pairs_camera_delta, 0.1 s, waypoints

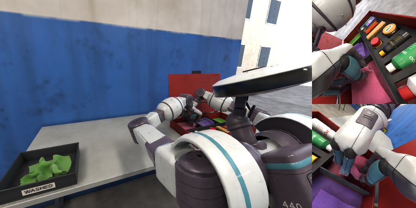R 274 139 1276, -7 94 33, -91 8 -41, 0, tips 24 41 154, 32 62 155, 6 60 154. L 308 162 1205, -9 89 44, -91 10 -39, 7, tips 20 -41 154, 30 -68 155, 5 -69 156. Base. Camera 1361, 2 -96 -28

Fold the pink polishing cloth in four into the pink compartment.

R: position x=+4 y=+0 z=+2 rotation rx=+0.3 ry=-0.2 rz=-0.4 thumb thumb_x=+0 thumb_y=+30 thumb_z=-11 index index_x=-3 index_y=-19 index_z=-8 middle middle_x=+1 middle_y=-8 middle_z=-4 | L: position x=+4 y=+0 z=+2 rotation rx=+0.0 ry=-0.1 rz=-0.2 grip=-6 thumb thumb_x=+2 thumb_y=-16 thumb_z=-5 index index_x=+0 index_y=+10 index_z=-4 middle middle_x=+1 middle_y=+6 middle_z=-3 | base forward=+0 left=+0 turn_left=+0.0
